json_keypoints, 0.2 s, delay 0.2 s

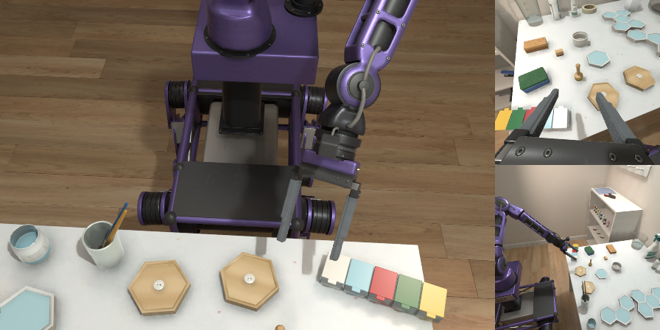R 521 139 119, 72 -21 -66, -38 -92 -12, 74. Camera 868 63 763, -61 -3 -80, -6 100 0
{"arm": {"points": [435.2, 163.9, 198.7, 539.2, 182.1, 124.7, 503.7, 95.7, 113.4]}}

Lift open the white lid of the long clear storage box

{"arm": {"points": [456.1, 175.4, 165.5, 545.0, 224.2, 86.9, 529.4, 136.6, 67.6]}}
